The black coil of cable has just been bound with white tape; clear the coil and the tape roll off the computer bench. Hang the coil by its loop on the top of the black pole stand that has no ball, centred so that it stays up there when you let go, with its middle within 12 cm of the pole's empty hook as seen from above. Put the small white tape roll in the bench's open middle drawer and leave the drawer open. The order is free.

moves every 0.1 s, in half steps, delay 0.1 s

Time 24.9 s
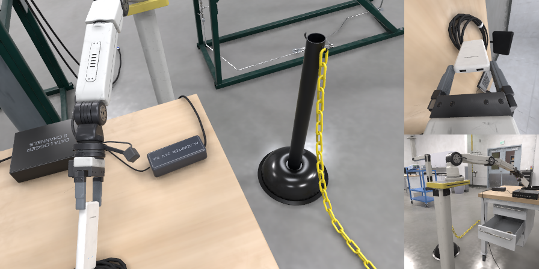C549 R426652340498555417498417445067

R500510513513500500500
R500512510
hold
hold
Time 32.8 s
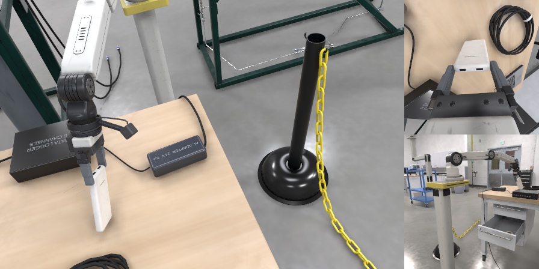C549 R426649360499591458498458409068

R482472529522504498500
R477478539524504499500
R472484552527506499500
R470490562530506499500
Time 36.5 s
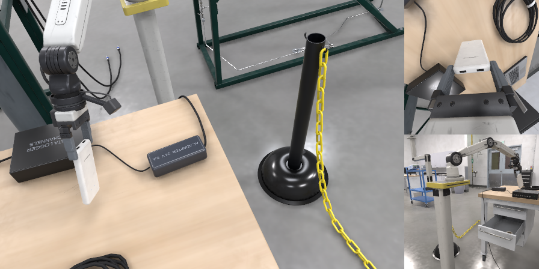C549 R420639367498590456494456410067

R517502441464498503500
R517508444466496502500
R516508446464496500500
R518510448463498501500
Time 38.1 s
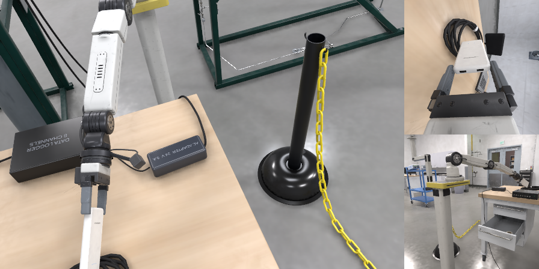C549 R428655337499544410499410456067

hold
R499502506513500500500
R500494510523500500500
R500490516527500499500
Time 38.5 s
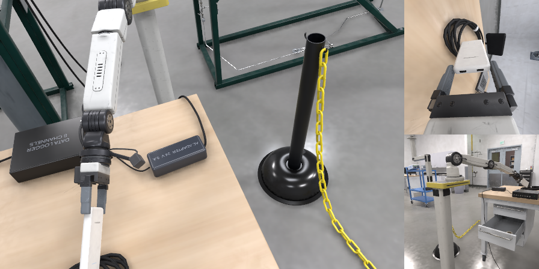C549 R428655337499547412499412453068

R500488520530500499500
R503490526530500499500
R503492533530500499500
R502494539533500500500
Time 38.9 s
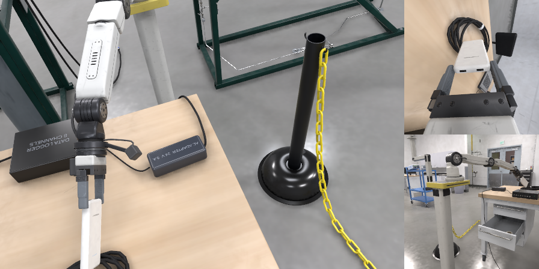C549 R428650340499560420499420440068

R501496543533500500500
R499498544530500499500
R498498542524500499500
R496484531513502500500
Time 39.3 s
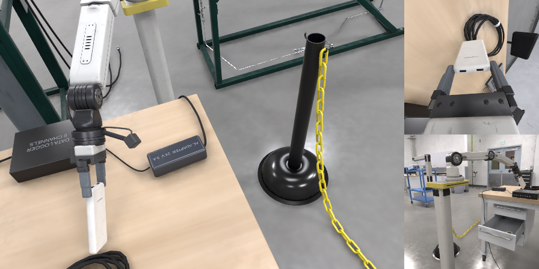C549 R428649349499575434499434425067

R497492528508502501500
R498494517504500499500
hold
hold
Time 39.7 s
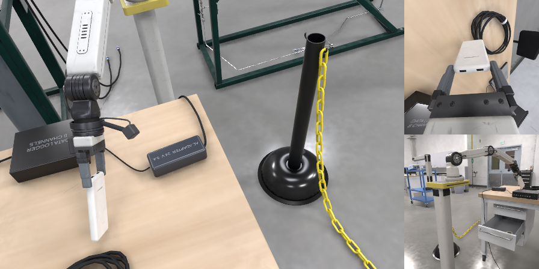C549 R427648354499579439498439421067

hold
hold
R502482493490500500500
R503468485480500500500
R503470472471500502500
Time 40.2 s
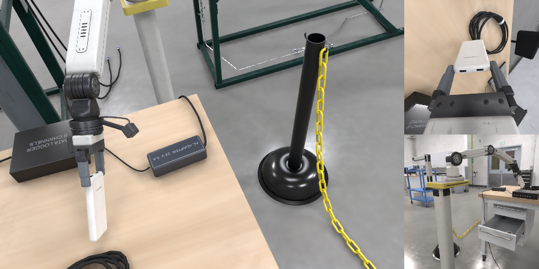C549 R427646353499576435498435424067

R502486463466500502500
R500506454463500501500
R498524448463500501500
R499538453464500500500
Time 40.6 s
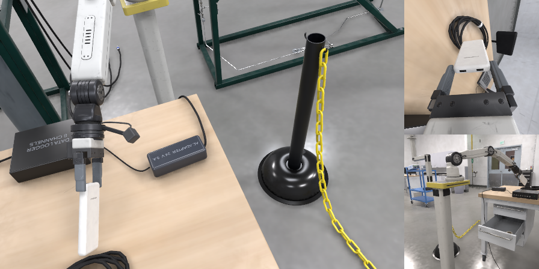C549 R428645344498558418499418442067

R500544462467500500500
R499546476476500501500
R499544488486500501500
R496534495493500501500
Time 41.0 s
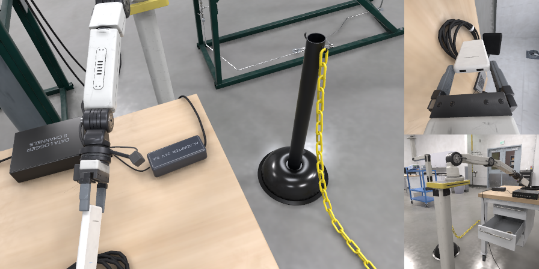C549 R428654337498541409499409459067

R496524498
R498516501500500500500
R500512503503500500500
hold
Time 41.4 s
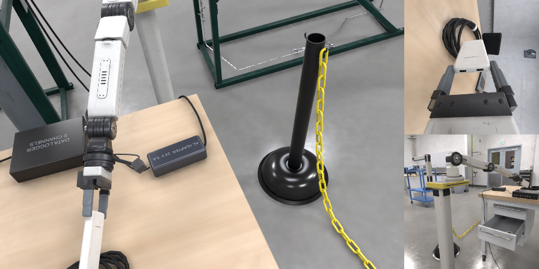C549 R427659337498539408499408461067

hold
R501502504510500500500
R499496506516500498500
R499492508519500498500
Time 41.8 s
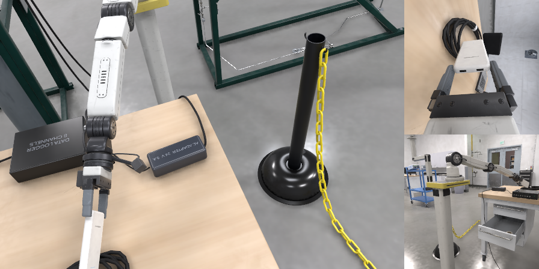C549 R427658337498541409499409459067

R499492508520500500500
R500492510520500500500
R501496512517500499500
R500500510513500500500
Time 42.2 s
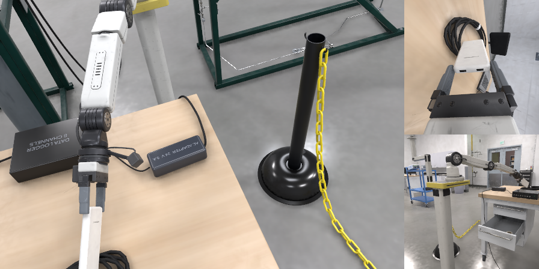C549 R427655338499551414498414449068

R501504507
hold
hold
R502506509510500500500
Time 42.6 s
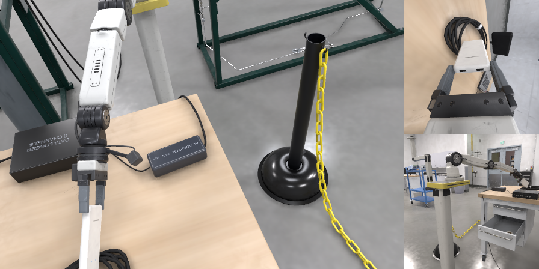C549 R427654338498553415499415447068

R501506512513500500500
R500504516517500499500
R500502516517500499500
R500504516516500500500
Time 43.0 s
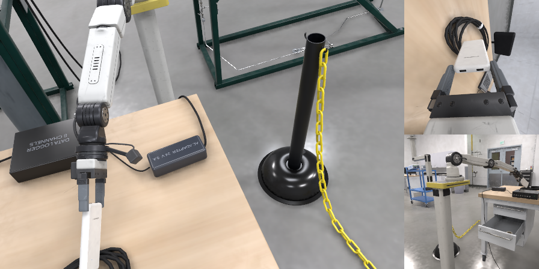C549 R427653339498556417498417444068

hold
hold
hold
R500504510513500500500
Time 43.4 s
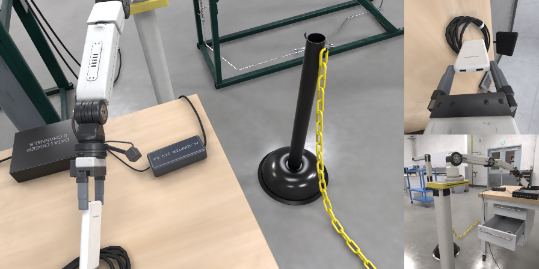C549 R427653340498558419499419442068

R501498514519500498500
R500496520522500498500
R502498522520498500500
R500502523520498500500
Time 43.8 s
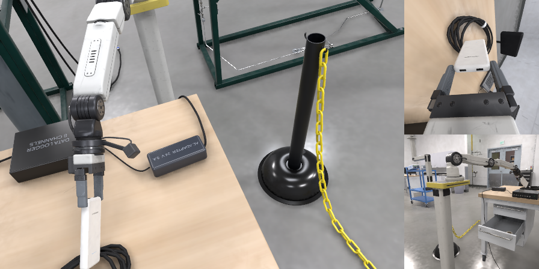C549 R427651342499564423498423436067

R500500523520500500500
R498500517516500500500
R499498506506500501460
R501502502502500499460
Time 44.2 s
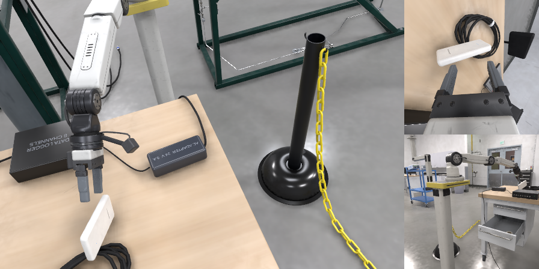C549 R427650345499572431499431428058

R500500500500500500460
R500500500500500500468
hold
hold
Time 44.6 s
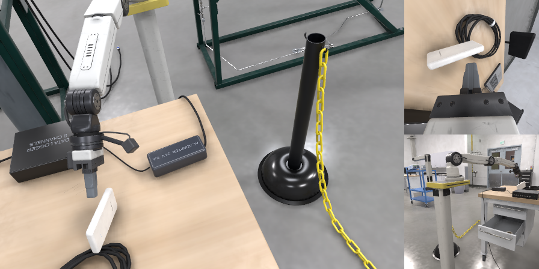C549 R427650345499572431499431428000

hold
R500498500499506493506
R501494502498514484509
R501494504498518478500
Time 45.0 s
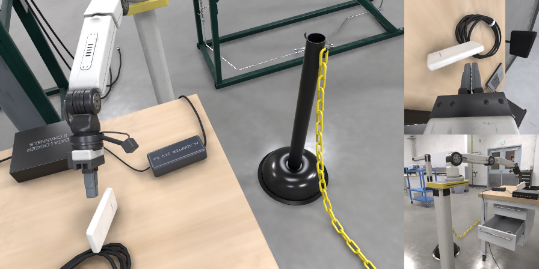C549 R427650345500572431494431428008

R501494507497522474507
R502498509496524472500
R503498510496524472506
R504500512498524471500
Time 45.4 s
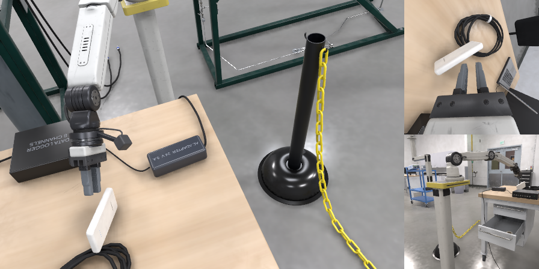C549 R428649347502570429469432433021

R503500513498524471507
R503504513496526472500
R503504513497526474507
R503506513497524474500
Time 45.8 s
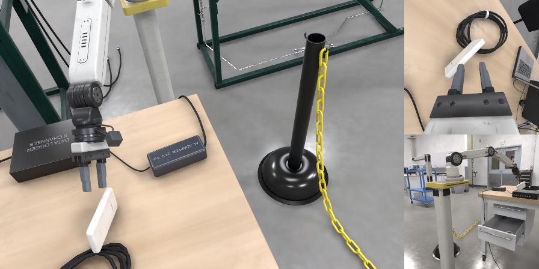C549 R429650349502568427444440443035

R500506513496524472507
R498508514496526472500
R500508516496526475503
R501510517495526474500
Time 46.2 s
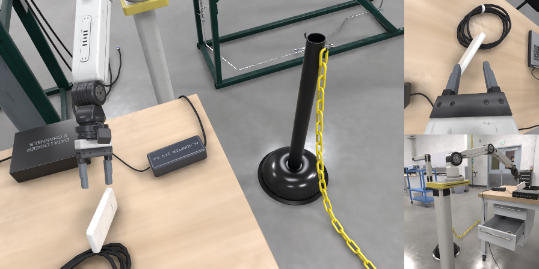C549 R429651352502566425424452456045

R500514520495526474500
R498514520493526475500
R499518521491524476500
R499520521490526475500
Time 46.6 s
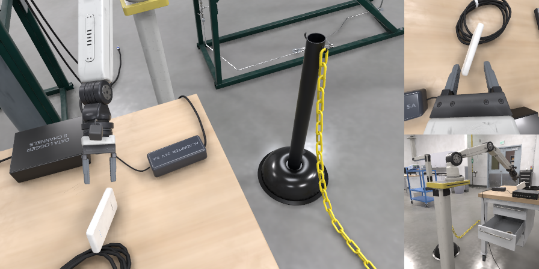C549 R429654356499562421409466474045

R500524523490524475500
R501532524489524476500
R503540523486522476500
R502550519483520478500
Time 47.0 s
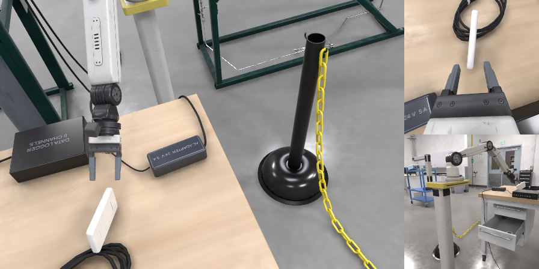C549 R429660361496556417402483494045

R502556509484518482500
R502552493489512489500
R501540482492506493500
R499522486
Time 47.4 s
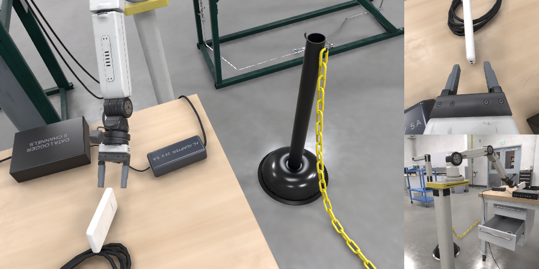C549 R430670361492548412400494506045

hold
hold
hold
R499506488
R498512478
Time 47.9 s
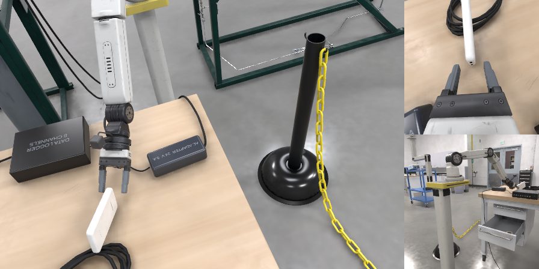C549 R430672360492547412400495506045

R498516471500498497500
R498516468
R498516471
R500514477499500498500
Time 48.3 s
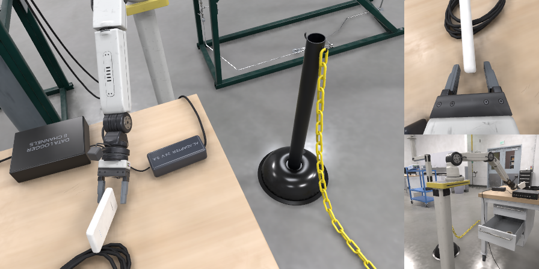C549 R429676354494547412400496505045

R499510483
R497506490499498498500
hold
hold
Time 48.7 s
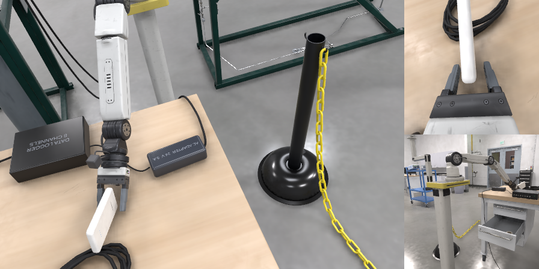C549 R429677350495546412400497504045

hold
R502500499500500500497
R502500499500500500496
hold
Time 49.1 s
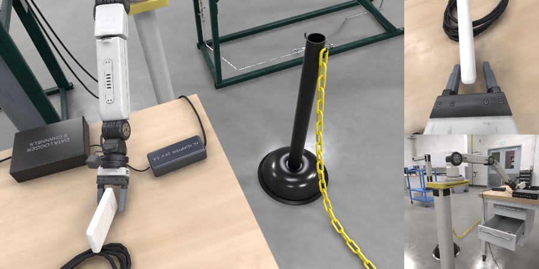C549 R429677350495546412400497504041

R500500500500500500497
hold
R500500500500500500497
hold
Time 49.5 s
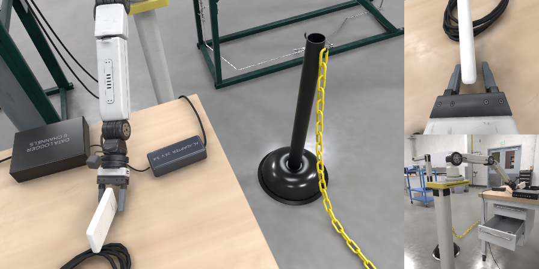C549 R429677350495546412400497504035

R500500500500500500497
hold
R500500500500500500497
hold
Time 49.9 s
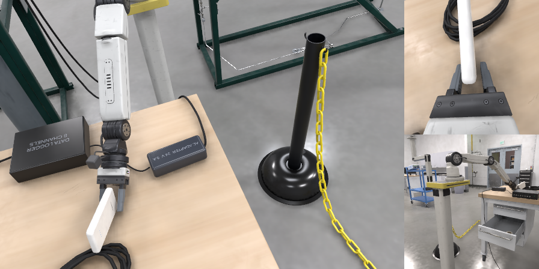C549 R429677350495546412400497504029

R500500500500500500497
hold
R500500500500500500497
hold
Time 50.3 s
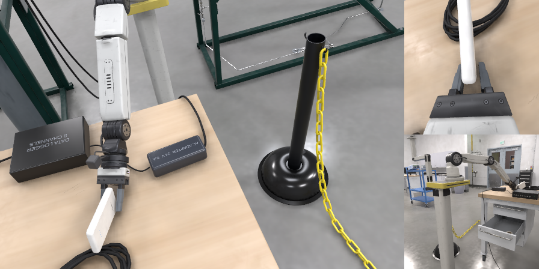C549 R429677350495546412400497504023

R500500500500500500497
hold
R500500500500500500497
hold
